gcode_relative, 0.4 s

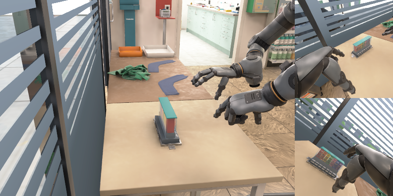R 518 -63 167, 58 7 -81, 81 8 58, 96, tips 17 -13 122, 29 106 123, 6 107 124, -18 107 121. L 514 253 202, -9 -42 -90, -98 20 1, 71, tips 17 12 122, 29 -106 123, 6 -44 75, -13 -40 66. Base. Camera 807 884 552, -4 -91 -40, -100 4 1

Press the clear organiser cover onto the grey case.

M2
